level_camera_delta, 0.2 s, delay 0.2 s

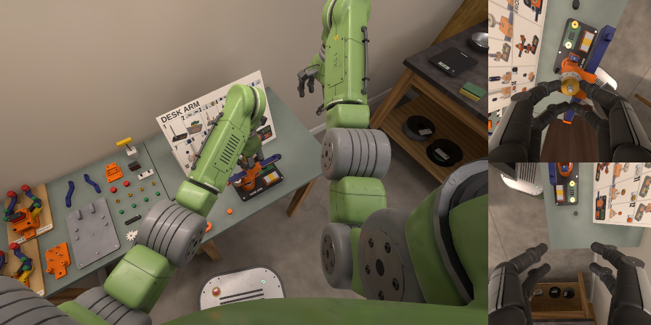R 216 533 517, 1 100 0, -50 0 86, 66, tips 19 -41 146, 18 41 147, -18 41 146, -18 -41 146. L 1 650 373, 0 100 -1, 75 -1 -66, 24, tips 20 20 147, 18 -19 147, -18 -7 142, -18 8 143. Base. Camera 871, 0 87 49, 100 0 0

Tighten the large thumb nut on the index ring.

R499499499500500500501t500500500i500500500m500500500r500500500 L500500499500492500504t500502500i500498500m500499500r500502499 B500500500
